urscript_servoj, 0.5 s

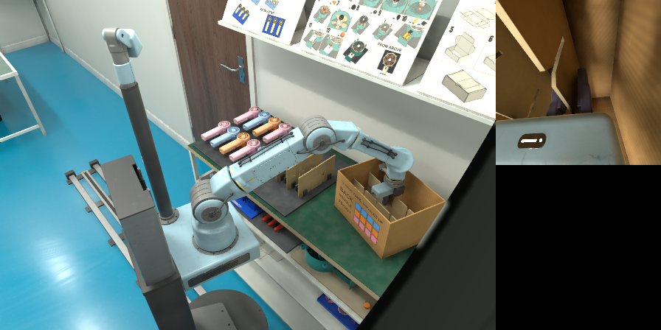R joints 15 57 -4 67 -14 66 57, 684 -189 68, 0 0 -100, 100 -8 0, 15. Torso joints 530. Base. Camera -178 -881 1085, 32 71 -63, 89 -46 -7
servoj([0.2561, 0.9991, -0.0777, 1.1655, -0.2358, 1.1503, 0.9969])
rq_move(202)
set_torso([0.530])
set_base([0.000, 0.000, 0.0000])

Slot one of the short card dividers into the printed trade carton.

servoj([0.2533, 0.9726, -0.0833, 1.1520, -0.2498, 1.1996, 0.9805])
set_base([0.000, 0.000, 0.0002])
